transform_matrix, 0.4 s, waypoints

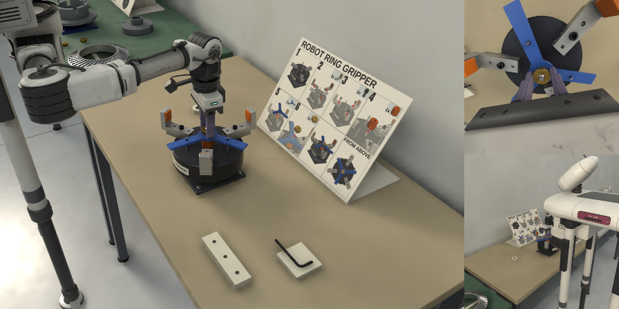R 552 -302 141, 0 -1 -100, 15 99 0, 33. Base. Camera 102 -1162 796, 41 68 -61, 86 -52 1
matrix: -0.989 0.150 0.000 0.552 0.150 0.989 -0.005 -0.302 -0.001 -0.005 -1.000 0.141; gripper: 0.033
base: 0.000 0.000 0.000

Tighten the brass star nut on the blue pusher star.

matrix: -0.493 0.870 -0.002 0.553 0.870 0.493 -0.007 -0.302 -0.006 -0.005 -1.000 0.142; gripper: 0.000
base: 0.000 -0.001 0.000
